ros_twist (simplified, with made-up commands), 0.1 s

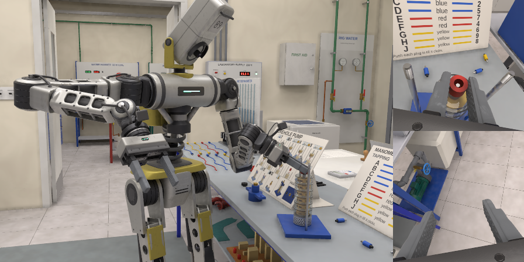R 454 -360 257, 72 1 -69, 1 -100 0, 65. L 450 202 204, 69 52 -50, 60 -80 0, 23. Base. Camera 1091 -775 476, -77 63 -13, 63 78 1

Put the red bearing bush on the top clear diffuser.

right_twist: {linear: {x: 0.000, y: 0.000, z: 0.000}, angular: {x: 0.00, y: 0.00, z: 0.00}}
right_gripper: {position: 0.065}
left_twist: {linear: {x: 0.000, y: 0.000, z: 0.000}, angular: {x: 0.00, y: 0.00, z: 0.00}}
left_gripper: {position: 0.015}
cmd_vel: {linear: {x: 0.000, y: 0.000}, angular: {z: 0.00}}
